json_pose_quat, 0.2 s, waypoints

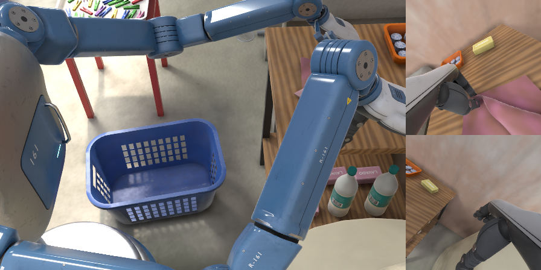R 863 24 1066, 0 0 -100, 100 0 0, 136, tips 21 -15 175, 30 148 177, 6 149 178, -18 150 173, -40 147 146. L 886 488 833, -7 -3 -100, -98 -16 7, 0, tips 20 -55 177, 23 -75 179, 9 -64 89, -14 -61 80, -31 -60 72. Camera 538 -541 1830, -4 61 -79, 100 1 -5
{"right": {"position": [0.863, 0.024, 1.066], "rotation": [0.000, 0.707, 0.707, -0.002], "gripper": 0.136, "thumb": [0.021, -0.015, 0.175], "index": [0.030, 0.148, 0.177], "middle": [0.006, 0.149, 0.178], "ring": [-0.018, 0.150, 0.173], "little": [-0.040, 0.147, 0.146]}, "left": {"position": [0.886, 0.488, 0.833], "rotation": [0.034, 0.762, -0.647, -0.014], "gripper": 0.000, "thumb": [0.020, -0.055, 0.177], "index": [0.023, -0.075, 0.179], "middle": [0.009, -0.064, 0.089], "ring": [-0.014, -0.061, 0.080], "little": [-0.031, -0.060, 0.072]}}

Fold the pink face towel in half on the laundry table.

{"right": {"position": [0.863, 0.024, 1.067], "rotation": [0.000, 0.707, 0.707, -0.001]}, "left": {"position": [0.887, 0.487, 0.834], "rotation": [0.041, 0.807, -0.587, -0.043], "thumb": [0.024, -0.083, 0.166], "index": [0.029, -0.045, 0.166], "ring": [-0.014, -0.062, 0.079]}}
